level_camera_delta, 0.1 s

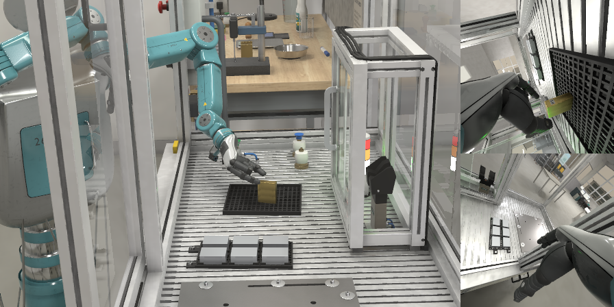R -258 475 1582, 0 100 0, 70 0 -72, 96, tips 15 -12 123, 21 106 124, 4 106 125. L 48 739 1821, 83 49 -25, 26 5 96, 33, tips 15 -14 124, 15 -81 125, 6 -43 70. Camera 818, -1 35 94, 100 4 0

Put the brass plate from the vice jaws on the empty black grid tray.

R500500500 L490471503500500500506t500505500i500498500m500500504
